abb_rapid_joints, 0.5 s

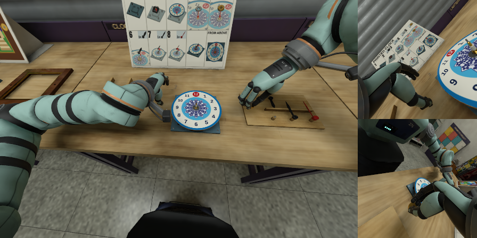R joints 86 69 -39 104 154 -105 -16, 501 -158 73, 0 0 -100, -31 95 0, 9, tips 13 27 104, 20 48 105, 6 50 105. L joints 82 59 -50 136 63 -111 112, 561 101 39, 40 -5 -91, -91 13 -40, 60, tips 13 -3 104, 18 -75 105, 4 -75 105. Torso joints 80. Base. Camera 271 9 331, 54 8 -84, 10 -99 -4
T_ROB_R: MoveAbsJ [86.5,68.6,-39.2,104.1,154.5,-105.5,-15.5], vmax, fine, tool0;
T_ROB_R: g_MoveTo 9.0;
T_ROB_R: Set_thumb [13.2,27.3,104.2];
T_ROB_R: Set_index [19.5,47.6,104.7];
T_ROB_R: Set_middle [5.7,50.4,105.0];
T_ROB_L: MoveAbsJ [81.7,58.8,-49.6,135.5,63.2,-110.9,111.6], vmax, fine, tool0;
T_ROB_L: g_MoveTo 59.6;
T_ROB_L: Set_thumb [12.7,-3.2,104.4];
T_ROB_L: Set_index [17.6,-75.5,105.1];
T_ROB_L: Set_middle [3.7,-75.3,105.0];
Set_torso [80.1];
Set_base [0.0,0.0,0.0];

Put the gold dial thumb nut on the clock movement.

T_ROB_R: MoveAbsJ [91.0,62.8,-41.6,105.0,146.8,-99.6,-7.3], vmax, fine, tool0;
T_ROB_R: g_MoveTo 0.2;
T_ROB_R: Set_thumb [14.2,42.1,99.0];
T_ROB_R: Set_index [18.6,43.1,103.1];
T_ROB_R: Set_middle [5.1,42.8,101.9];
T_ROB_L: g_MoveTo 59.8;
T_ROB_L: Set_thumb [12.7,-3.2,104.3];
T_ROB_L: Set_index [18.4,-75.9,105.1];
T_ROB_L: Set_middle [3.7,-74.4,105.0];
